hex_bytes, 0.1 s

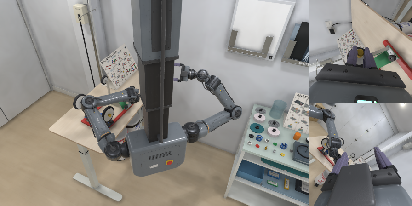R 91 807 1230, -97 -2 23, 12 -89 44, 82. L -159 1148 1446, -2 43 90, -27 87 -42, 22. Base. Camera 2228, 0 66 75, 100 1 0

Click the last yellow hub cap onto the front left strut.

80080080080080080020E7E27FC812800800800FFF800800800
